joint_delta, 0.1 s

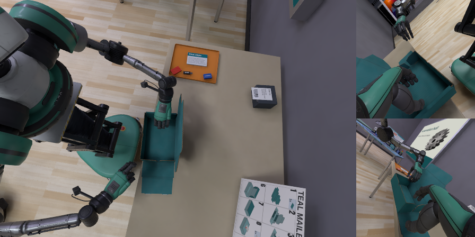R joints -25 52 8 120 107 -48 -71, 355 -203 909, 22 40 -89, 39 80 46, 62, tips 15 8 124, 24 86 125, 6 86 125, -10 40 66, -22 39 60. L joints 32 25 -31 94 68 -87 -57, 443 76 886, 0 0 -100, 4 100 0, 47, tips 15 -16 124, 21 -78 125, 4 -78 126, -12 -78 122, -27 -80 109. Torso joints 318. Base. Camera 538 -208 1756, -1 33 -94, 98 17 5

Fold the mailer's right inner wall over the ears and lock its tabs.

R445458559493540486453499t500500500i500500500m500500500r500500500l500500500 L522472484471486507504501t500500500i499500501m500499500r500500500l500500500 B500500500
